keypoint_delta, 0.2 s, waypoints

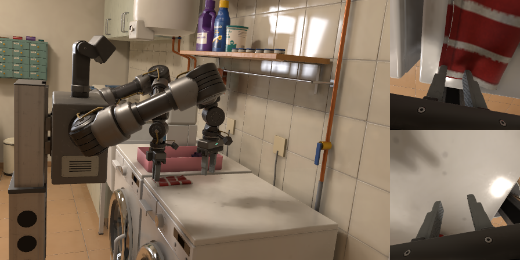R 83 402 1374, 0 100 0, -57 0 -82, 41. L -126 507 1569, 0 100 0, 35 0 -94, 27. Base. Camera 1375, 2 18 98, 100 -8 0

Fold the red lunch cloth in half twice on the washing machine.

R500500500 L499500502499500505502500496 B500500500
